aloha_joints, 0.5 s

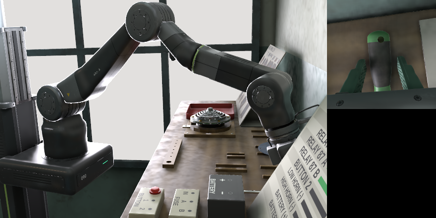R joints 9 63 43 3 51 -20, 820 -183 20, 38 -3 -92, 15 -98 9, 48. Torso joints 424. Base. Camera 819 -951 378, -37 90 -23, 93 38 -4
[0.163, 1.105, 0.754, 0.045, 0.890, -0.354, 0.43, 0.424, 0.000, 0.000, 0.000]

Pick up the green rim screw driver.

[0.164, 1.060, 0.791, 0.048, 0.899, -0.346, 0.23, 0.424, 0.000, 0.000, 0.000]
